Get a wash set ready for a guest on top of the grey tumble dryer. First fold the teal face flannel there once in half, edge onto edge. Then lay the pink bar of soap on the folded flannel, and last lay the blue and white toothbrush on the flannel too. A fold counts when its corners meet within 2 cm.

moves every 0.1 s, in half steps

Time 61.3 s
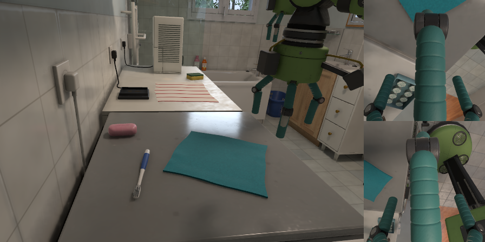C524 R586512463500600500560500580102e648468494 L550544350499600504536497593102e603496304

L491558495498496498500e490542499
L490552499496496500500e488542501
L492546501e488538503
L492540503e485534504
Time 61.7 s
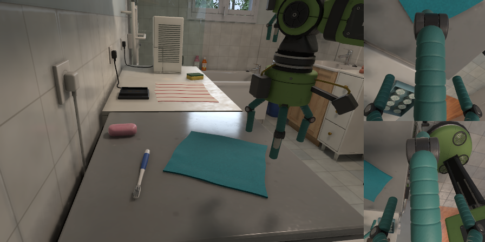C524 R586512463500600500560500580102e648469493 L548553350500600503534497594102e602503304

L493536505498500500500e487526505
L493530505498500500500e487520505
L493524505496500500500e487514505
L496518504e490512501
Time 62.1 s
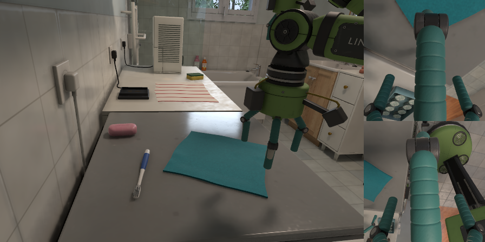C524 R586512463500600500560500580102e648468494 L547559350500600501534499594102e600507305

L498512504498502502500
hold
hold
L500500500500500500500
